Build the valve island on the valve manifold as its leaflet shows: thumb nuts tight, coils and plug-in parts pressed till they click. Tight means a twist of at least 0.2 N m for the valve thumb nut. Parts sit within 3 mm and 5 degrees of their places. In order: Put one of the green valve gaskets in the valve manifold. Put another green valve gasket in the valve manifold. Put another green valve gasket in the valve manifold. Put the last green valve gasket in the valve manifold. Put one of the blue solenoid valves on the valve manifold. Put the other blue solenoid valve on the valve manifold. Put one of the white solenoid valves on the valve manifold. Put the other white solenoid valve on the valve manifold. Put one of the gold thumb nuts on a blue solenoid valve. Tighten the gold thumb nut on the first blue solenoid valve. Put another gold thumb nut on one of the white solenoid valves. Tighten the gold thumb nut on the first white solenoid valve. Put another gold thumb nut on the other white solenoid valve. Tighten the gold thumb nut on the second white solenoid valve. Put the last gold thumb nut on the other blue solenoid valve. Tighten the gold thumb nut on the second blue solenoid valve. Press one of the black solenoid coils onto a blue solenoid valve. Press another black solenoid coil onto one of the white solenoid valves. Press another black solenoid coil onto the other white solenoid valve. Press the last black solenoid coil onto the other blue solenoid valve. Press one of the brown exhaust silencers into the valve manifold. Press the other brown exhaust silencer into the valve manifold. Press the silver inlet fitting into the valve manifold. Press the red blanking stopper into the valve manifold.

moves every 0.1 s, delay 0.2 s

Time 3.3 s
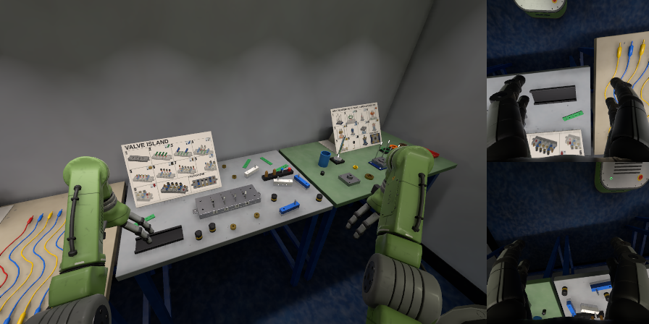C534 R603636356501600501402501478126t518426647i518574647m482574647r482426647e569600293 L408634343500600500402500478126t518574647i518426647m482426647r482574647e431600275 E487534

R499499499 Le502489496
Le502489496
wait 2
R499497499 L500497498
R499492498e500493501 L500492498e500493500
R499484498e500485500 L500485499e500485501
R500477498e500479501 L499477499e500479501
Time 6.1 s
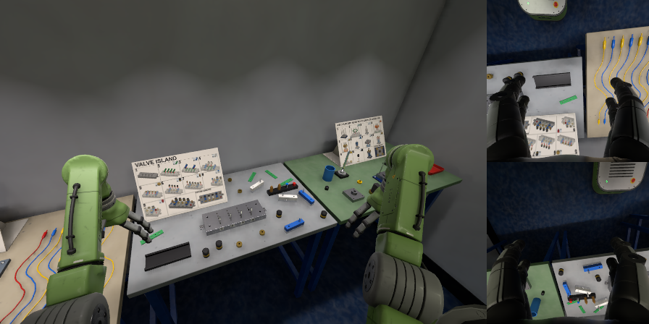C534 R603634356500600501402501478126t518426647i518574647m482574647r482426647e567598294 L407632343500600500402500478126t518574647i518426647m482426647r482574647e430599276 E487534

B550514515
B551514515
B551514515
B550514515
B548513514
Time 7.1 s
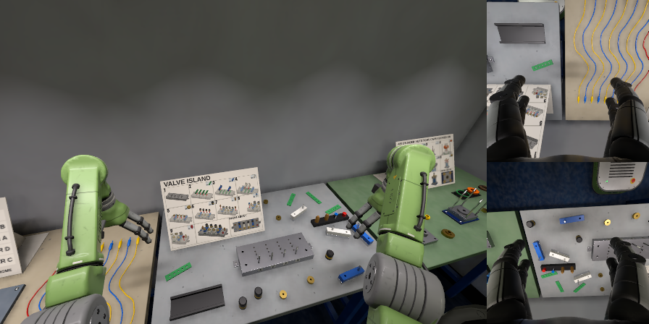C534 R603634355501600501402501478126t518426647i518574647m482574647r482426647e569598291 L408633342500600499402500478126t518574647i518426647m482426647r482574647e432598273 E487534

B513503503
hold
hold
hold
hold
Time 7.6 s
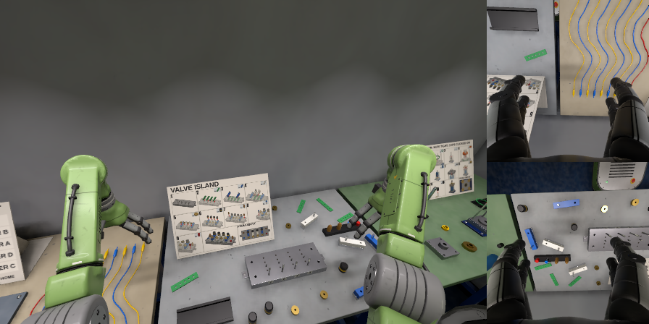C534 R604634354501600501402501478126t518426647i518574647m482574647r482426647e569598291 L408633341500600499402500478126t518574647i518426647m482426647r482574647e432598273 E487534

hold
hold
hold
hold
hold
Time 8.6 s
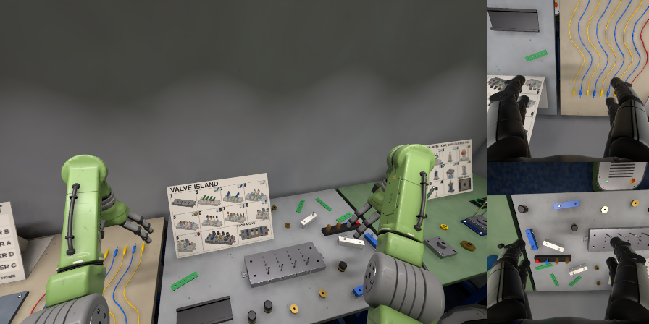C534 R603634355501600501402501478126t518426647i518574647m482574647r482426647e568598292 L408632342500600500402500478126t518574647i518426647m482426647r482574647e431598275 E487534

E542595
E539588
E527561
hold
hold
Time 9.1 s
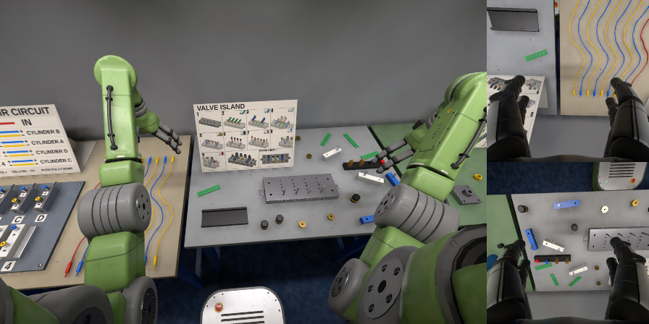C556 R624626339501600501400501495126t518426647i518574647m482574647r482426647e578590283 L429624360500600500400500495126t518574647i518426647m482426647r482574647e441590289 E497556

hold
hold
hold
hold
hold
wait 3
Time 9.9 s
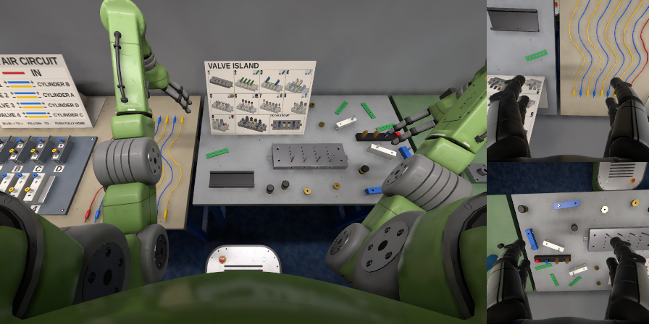C562 R629624335501600501400501500126t518426647i518574647m482574647r482426647e581588281 L436622365500600500400500500126t518574647i518426647m482426647r482574647e444588294 E500562

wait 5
R493503501500498500500t500502500i500499500m500499500r500501500 L491500499
R485508504500495500500t500507500i500493500m500493500r500507500e491506500 L481500500e492498503
R472514509500490500500t500512500i500488500m500488500r500512500e484511499 L464499499e486495503
R460519513500486499500t500511500i500489500m500489500r500511500e479516499 L449499497e479493503
R450523516500483500500t500508499i500490499m500490499r500511499 L438500493e475494500
R444524517500480500500t500505500i500489500m500489500r500511500e487512501 L433500488e472495499
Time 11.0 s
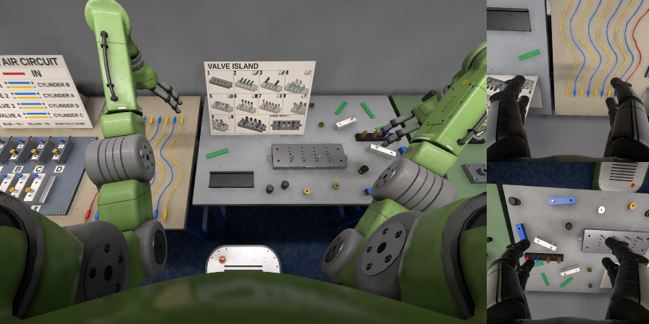C562 R620630338501600501401501489112t518436647i518564647m482564647r482436647e577591280 L424623365500600499400500500126t518574647i518426647m482426647r482574647e440588295 E500562

R440522516500479500500t500505500i500489500m500489500r500511500e486507500 L435500481e472499495
R438518515501478500500t500506500i500488500m500488500r500512499 L438499475501501501500
R437513514501478500500t500507500i500489496m500489496r500511496 L442499468
R436507514501478501500t500508500i500488491m500488491r500512490 L447499464
R435503513500477501500t500509500i500487485m500487485r500513486e479508505 L456500465e483499485
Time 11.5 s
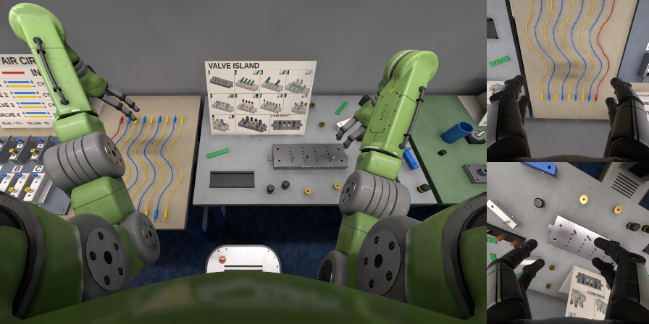C562 R589641347501600501412502452084t518447647i518547647m482547647r482454646e563599278 L390623356501600500400501501126t518574647i518426647m482426647r482574647e426585293 E500562

R435502512500477501500t500509496i500489488m500489488r500511489e480506507 L466501470e487499487
R435501512500477501500t500509492i500490493m500490493r500510494e479502507 L478501478e491502492
R435502510500478501500t500509489i500497498m500497498r500502498e489499505 L488500486e495504495
R435503508500478501500t500511488i500496499m500496499r500503499 L496500493
R435504507500477501500t500510492r500503500
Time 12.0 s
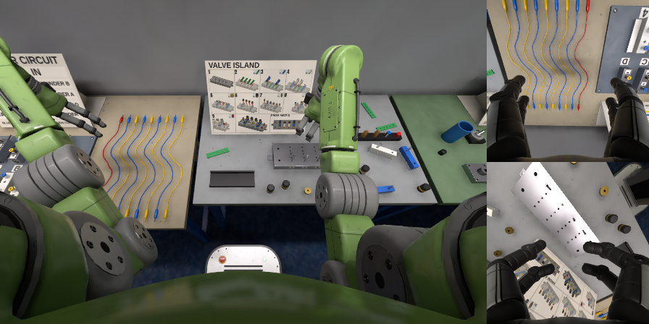C562 R553642355501600501441502420050t518462641i518528631m482528631r482472631e551601281 L371623342500600500400500501126t518574647i518426647m482426647r482574647e418585285 E500562

R435506506500477501500t500508496r500503500
R435508505501478501500t500500501i500492497m500492497r500508497
R436511504501478501500t500501499i500499500m500499500r500501499
R437513503500478501500t500507497i500492498m500492498r500508497
R439516501500479502500t500503499i500503502m500503502r500497501
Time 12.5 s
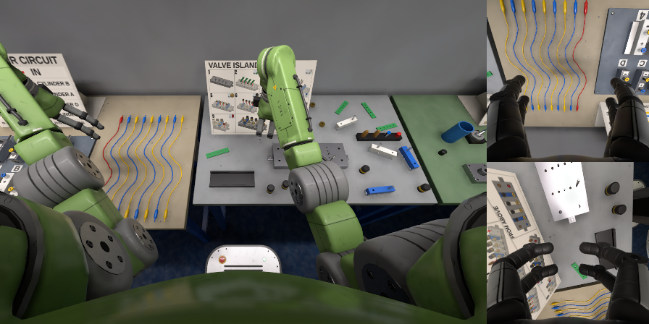C562 R517646359501600501480501402034t518473632i518522629m482522629r482478630e538601286 L370623341500600500400500501126t518574647i518426647m482426647r482574647e417586284 E500562

R442520499501480502500
R446524498501481501500
R451527498501483501500
R459531498501486502500i500501500m500501500
R468534498501489502500
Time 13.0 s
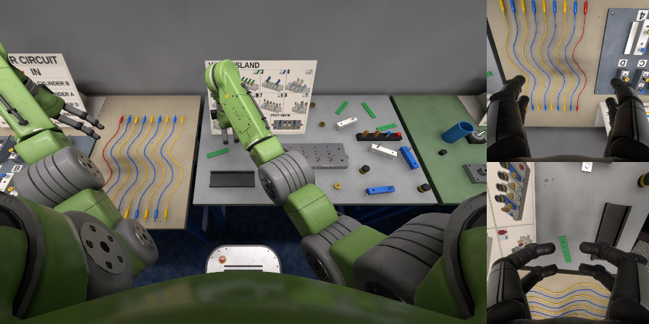C562 R484658359501600500518500402033t518476631i518524631m482524631r482476630e523603292 L370623341500600500400500501126t518574647i518426647m482426647r482574647e417586284 E500562

R479535499501492502500
R488533500501495501500
R495524500
R500514500
R503507500
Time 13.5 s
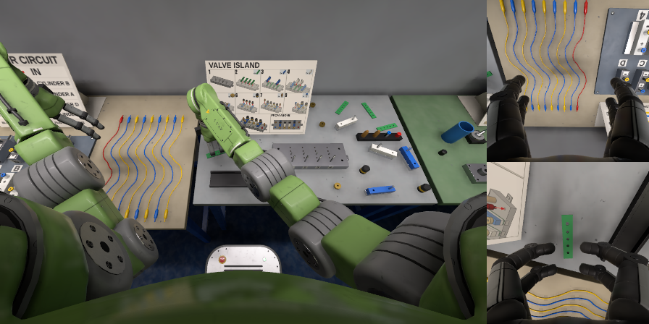C562 R470676359500600500535500406033t518475631i518525631m482525631r482476630e514606295 L370623341500600500400500501126t518574647i518426647m482426647r482574647e418586284 E500562

R503503500501500501500
R502501500
hold
hold
hold
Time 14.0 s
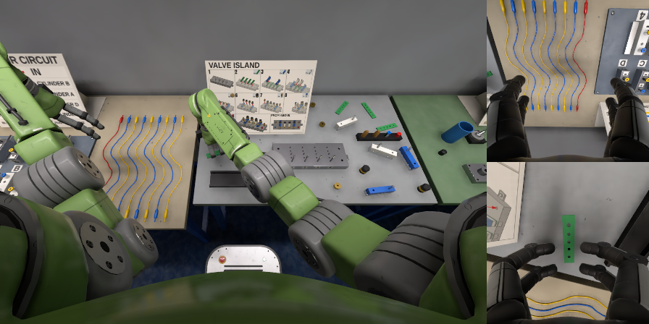C562 R470679359499600501535501406033t518475631i518525631m482525631r482476630e514608296 L370623341500600500400500501126t518574647i518426647m482426647r482574647e418586284 E500562

hold
hold
hold
R503499499 L503498499
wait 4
R502501498
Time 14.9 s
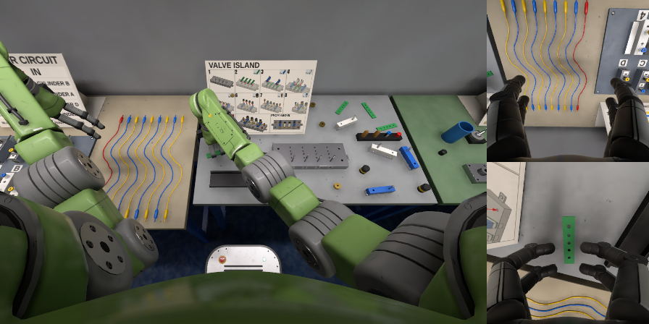C562 R471679359499600501535501406033t518475631i518525631m482525631r482476630e514608295 L371623341500600500400500501126t518574647i518426647m482426647r482574647e418586284 E500562

R503503498
R503504499
R502504499
R502505498
R503505498
R503505498
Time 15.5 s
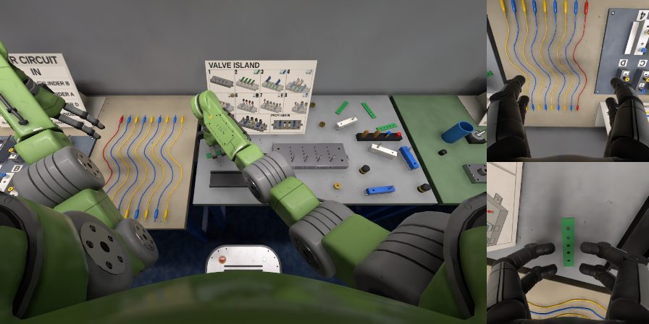C562 R471681359499600501535501406033t518475631i518525631m482525631r482476630e514609295 L371623341500600500400500501126t518574647i518426647m482426647r482574647e418586284 E500562

R502505499500501500500
R502505499
R502504499
R501504498
R501504498
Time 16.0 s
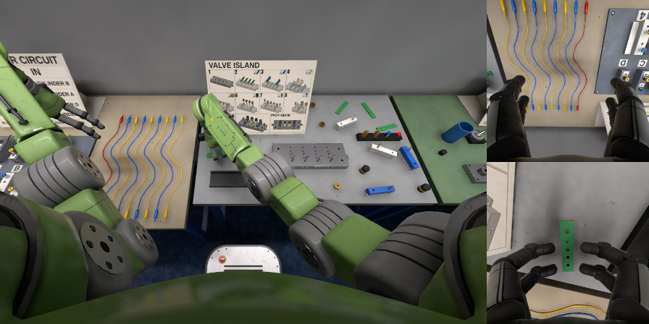C562 R472685359499600500534501406033t518475631i518525631m482525631r482476630e515610295 L371623341500600500400500501126t518574647i518426647m482426647r482574647e418586284 E500562

R501504499
R501505499
R501505499
R501505499
R501504499
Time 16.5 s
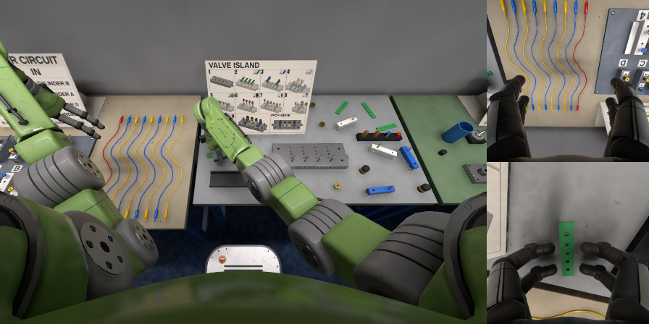C562 R472688359499600500534501406033t518475631i518525631m482525631r482476630e515611296 L371623341500600500400500501126t518574647i518426647m482426647r482574647e418586284 E500562

R501505498
R501505498
R501504499
R501499499
Rr500499501
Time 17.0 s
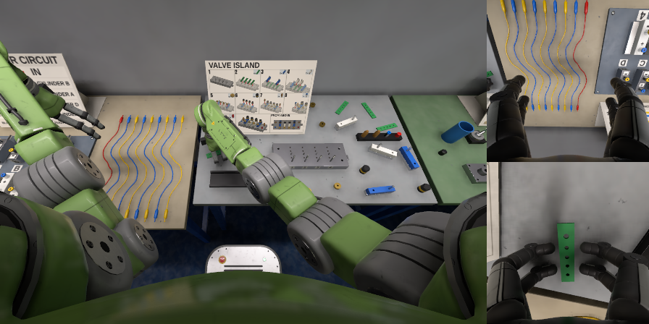C562 R472690359499600501534501406033t518476631i518525630m482525630r482476630e514612296 L371623341500600500400500501126t518574647i518426647m482426647r482574647e418586284 E500562

R501499499
hold
hold
hold
R501499499t500505500i500495500m500495500r500505500
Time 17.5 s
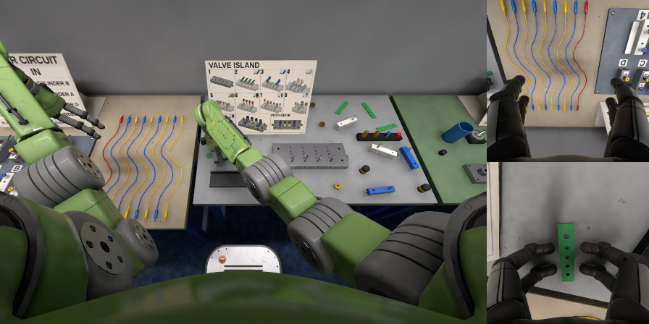C562 R472690359499600500534501406034t518475631i518525631m482525630r482475630e514612296 L371623341500600500400500501126t518574647i518426647m482426647r482574647e418586284 E500562

hold
Rt500504500i500495500m500495500r500505500
Rt500502500i500495500m500495500r500505500
Rt500502500i500495500m500495500r500505500
Rt500502500i500495500m500495500r500505500
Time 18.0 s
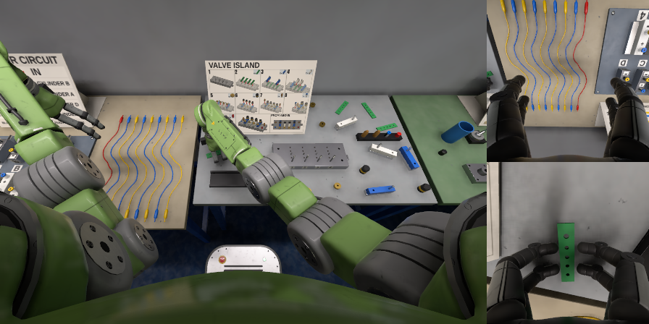C562 R472690359499600501534501406024t518480631i518520631m482520631r482480630e514612296 L371623341500600500400500501126t518574647i518426647m482426647r482574647e418586284 E500562

R501500499t500503500i500495500m500498500r500502500
Rt500504500i500499500m500500499r500500499
Rt500501499i500497498m500496498r500504498
Rt500502498i500494497m500493497r500507497
R502501498r500506498
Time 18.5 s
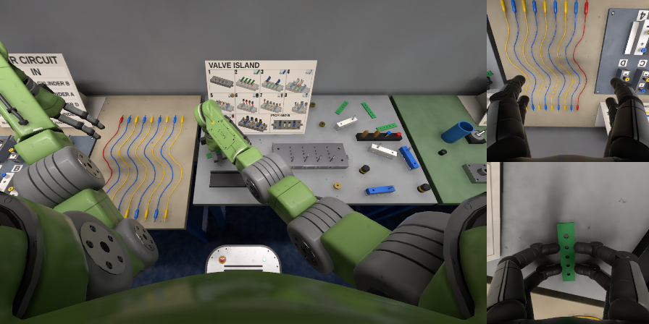C562 R472690359499600501534501406017t518483631i518516631m482517631r482483631e514611296 L371623341500600500400500501126t518574647i518426647m482426647r482574647e418586284 E500562

Rm500494498
Rm500495498
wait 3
R502500498
hold
R501501499
hold
hold
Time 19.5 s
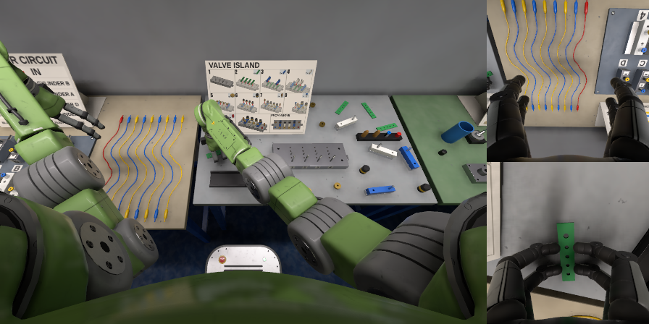C562 R472690359499600501534501406017t518483630i518515630m482516630r482483630e514612296 L371623341500600500400500501126t518574647i518426647m482426647r482574647e418586284 E500562

hold
R502493499
R503485499500501501500
R508476499500505501500
R515472497500509500500
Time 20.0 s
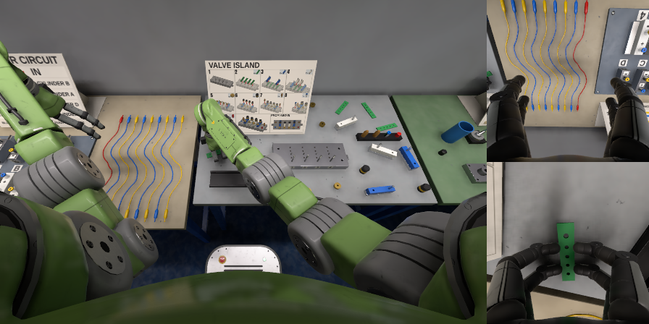C562 R472688359499600501534501406017t518483630i518515630m482516630r482483631e515611296 L371623341500600500400500501126t518574647i518426647m482426647r482574647e418586284 E500562

R523472497500515500500
R531475497499522499500
R542477496499530499500
R551479496499536500500
R558484495499540500500
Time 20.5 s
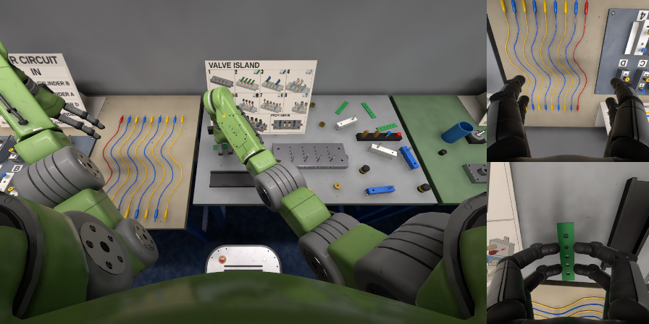C562 R484674358499600501506502400017t518483630i518515630m482515630r482483631e521613291 L371623341500600500400500501126t518574647i518426647m482426647r482574647e418586284 E500562

R562488495499543499500
R562491495499545499500
R562492495499545499500
R561495495498544499500
R558497496499542499500
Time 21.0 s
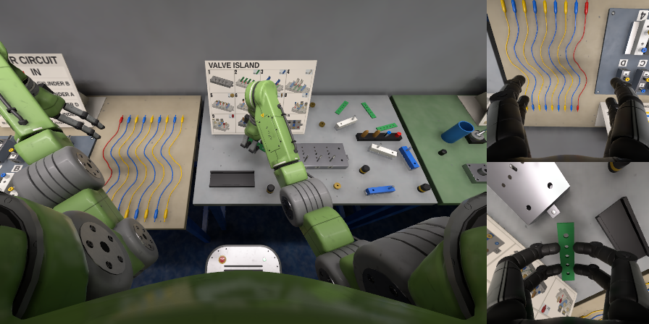C562 R511667356499600502440501420017t518483630i518515630m482515630r482483631e536618283 L371623341500600500400500501126t518574647i518426647m482426647r482574647e417586284 E500562

R552499496499537499500
R545500496499532499500
R536501497499525499500
R526503497499518499500
R515504498500510499500
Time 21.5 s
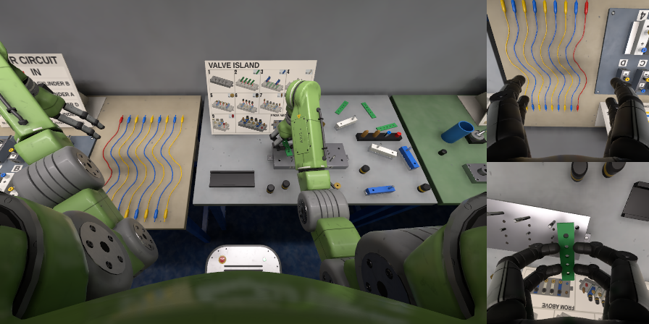C562 R542666354500600501401500485017t518483630i518515630m482515630r482483631e546621279 L370623341500600500400500501126t518574647i518426647m482426647r482574647e417586285 E500562

R507505499500504500500
R503504499
R501502499500501499500
R501501499
hold
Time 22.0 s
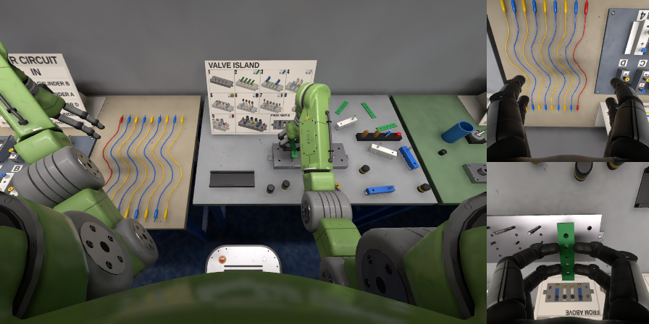C562 R548668354501600500400501499017t518483630i518515630m482515630r482483631e549622279 L370623341500600500400500501126t518574647i518426647m482426647r482574647e417586285 E500562

hold
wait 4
R502500499501500501500
R503500499501501501500
R503501498
R502503498500501500500m500496499r500507496
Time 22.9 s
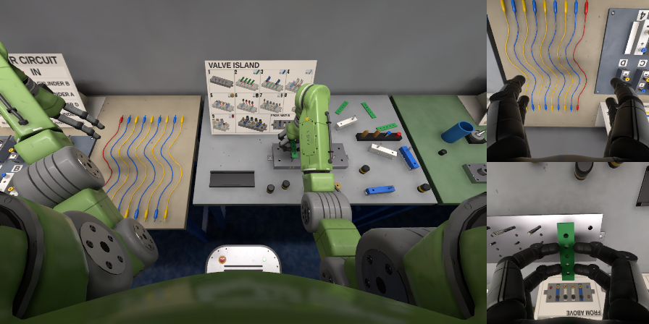C562 R548669354501600501400501500017t518483630i518515630m482515630r482483631e549623278 L370623341500600500400500501126t518574647i518426647m482426647r482574647e417586284 E500562

R501504499
R501504499
R501505499i500495497
R501505499
R501505499
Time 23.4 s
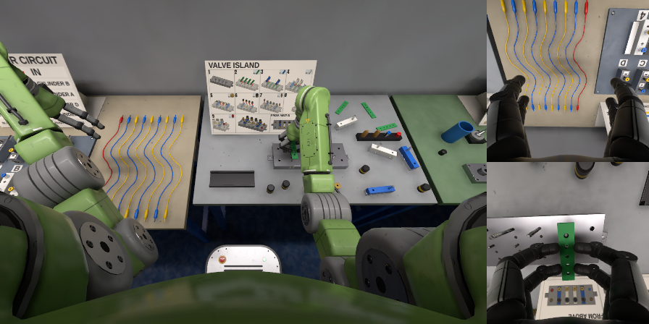C562 R548671353501600501400501501017t518483630i518515631m482516631r482483631e549624278 L370623341500600500400500501126t518574647i518426647m482426647r482574647e417586285 E500562

R501505499
R501505499
R501505499
R500505499
R500504499
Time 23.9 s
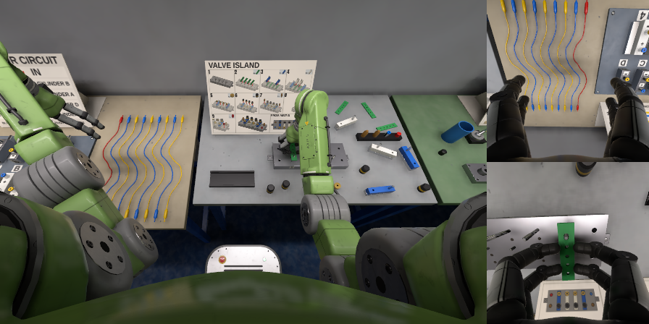C562 R548674354501600501400501501017t518483630i518515631m482516631r482483631e549625278 L370623341500600500400500501126t518574647i518426647m482426647r482574647e417586285 E500562

R501504499
R502505499
R501505499
R501505499
R501505499
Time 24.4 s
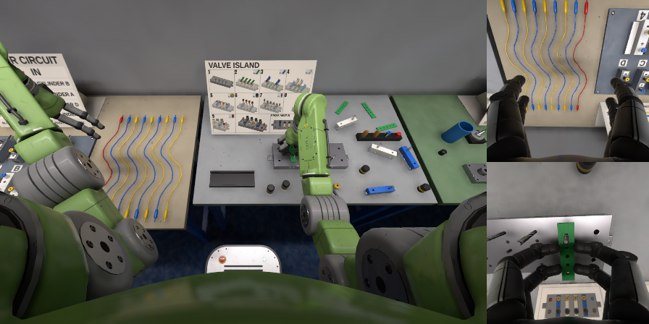C562 R549677354501600501400501501017t518483630i518515631m482516631r482483631e549626277 L370623341500600500400500501126t518574647i518426647m482426647r482574647e417586285 E500562

R501505499
R501505499
R501505499
R501506499
R500506499
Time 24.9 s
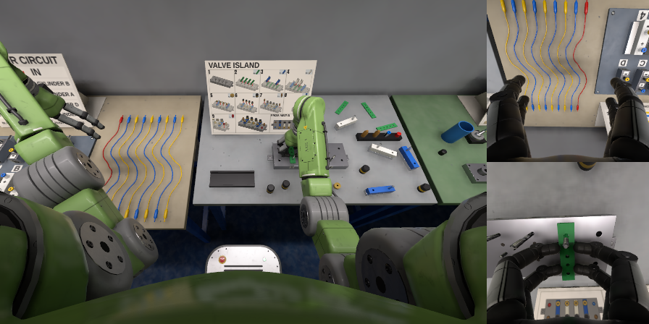C562 R549680354501600501400501501017t518483630i518515631m482516631r482484631e549628277 L370623341500600500400500501126t518574647i518426647m482426647r482574647e417586285 E500562

R500505499
R501504499
R501505499
R501506499t500501500m500495498
R501499499
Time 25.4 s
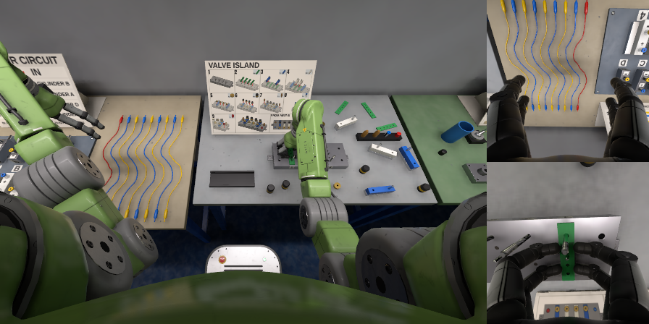C562 R548683354501600501400501501017t518483630i518515630m482516631r482483630e549629277 L370623341500600500400500501126t518574647i518426647m482426647r482574647e417586285 E500562

hold
Rm500496498r500507497
R501500499
hold
hold
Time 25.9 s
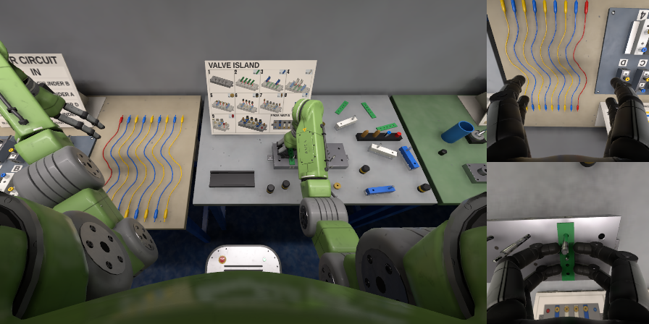C562 R548682353501600501400501501017t518482630i518515630m482516630r482483630e549629277 L370623341500600500400500501126t518574647i518426647m482426647r482574647e417586285 E500562

Ri500497498m500497499r500504498
Rt500501500i500499500m500499500r500501500
Rt500499500i500501500m500501500r500499500
R501498499t500498500i500502500m500502500r500498500
R501492499t500497500i500503500m500503500r500497500
R501484499t500494500i500507500m500507500r500494500
R502474499500499500500i500508500m500508500r500494500
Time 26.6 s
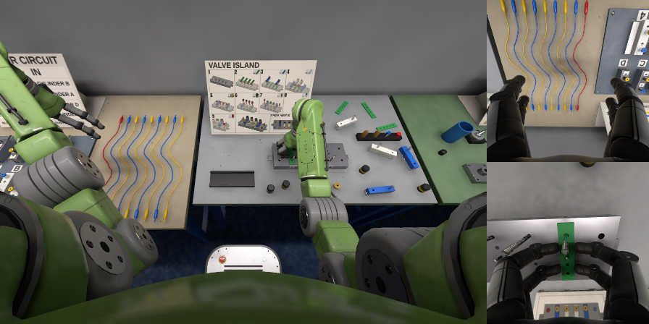C562 R548682354501600501400501501019t518481630i518516630m482517631r482482630e549629277 L370623341500600500400500501126t518574647i518426647m482426647r482574647e417586285 E500562

R503467500500495500500t500496500m500506500
R506466502500486500500
R509470504499476500500
R514476506499464500500
R518481509500455500500
